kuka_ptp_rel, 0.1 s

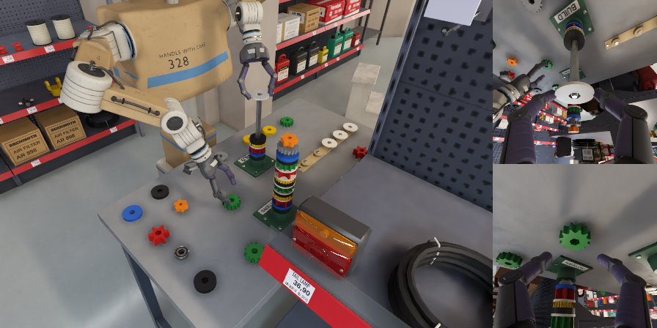R joints 98 35 -124 106 -34 -18 28, 470 -185 59, 41 28 -87, -58 82 0, 69, tips 0 -43 146, 0 42 147. L joints 128 8 -98 114 -66 4 83, 394 23 289, 44 -24 -87, 46 89 -1, 55, tips 0 36 146, 0 -36 146. Torso joints 580. Base. Camera 987 -646 754, -53 55 -65, 71 70 1

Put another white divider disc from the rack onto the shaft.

R: GRIP(69.2)
L: PTP_REL {A1 -0.23, A2 -0.04, A3 -0.09, A4 0.32, A5 0.03, A6 -0.39, A7 0.26}
L: GRIP(39.7)
